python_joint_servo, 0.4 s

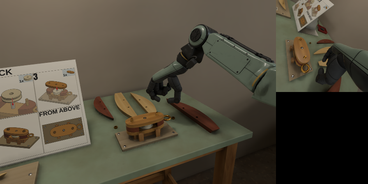R joints 47 24 86 23 -81 -37, 570 -384 86, 0 0 -100, 99 -13 1, 15, tips 22 33 129, 23 81 130, 8 53 90, -13 49 79. Torso joints 725. Base. Camera 416 232 378, 36 -86 -36, -93 -36 -6
arm.servo_j([0.816, 0.415, 1.508, 0.400, -1.405, -0.652])
arm.gripper.move(0.015)
arm.move_thumb(0.022, 0.033, 0.129)
arm.move_index(0.023, 0.081, 0.130)
arm.move_middle(0.008, 0.053, 0.090)
arm.move_ring(-0.013, 0.049, 0.079)
torso.move(0.725)
base.move(0.000, 0.000, 0.000)

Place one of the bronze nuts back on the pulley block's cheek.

arm.servo_j([0.901, 0.514, 1.290, 0.545, -1.445, -0.992])
arm.gripper.move(0.011)
arm.move_thumb(0.022, 0.036, 0.129)
arm.move_index(0.024, 0.077, 0.130)
arm.move_middle(0.008, 0.053, 0.089)
